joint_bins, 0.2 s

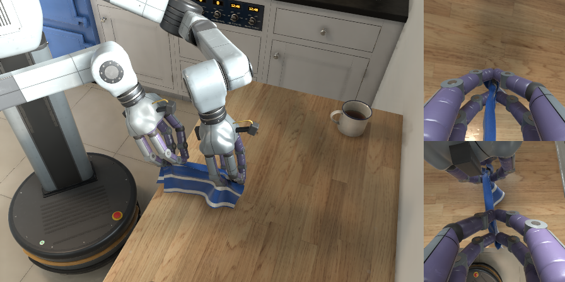R joints 70 -8 -79 79 49 -76 128, 630 342 1057, 35 35 -87, 72 -70 0, 0, tips 22 -5 177, 22 8 178, -22 11 177, -22 -7 176. L joints 45 56 -30 81 -129 89 -30, 720 454 1020, 28 16 -95, 78 -61 13, 0, tips 22 4 177, 22 -8 178, -22 -8 177, -22 10 178. Torso joints 716. Camera 1226 172 1757, -63 28 -73, 41 91 0

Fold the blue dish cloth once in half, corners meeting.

128 128 128 128 128 128 128 0 128 128 128 128 128 128 128 128 128 128 128 128 146 121 118 122 118 142 111 1 128 128 128 128 128 128 128 128 128 128 128 128 128
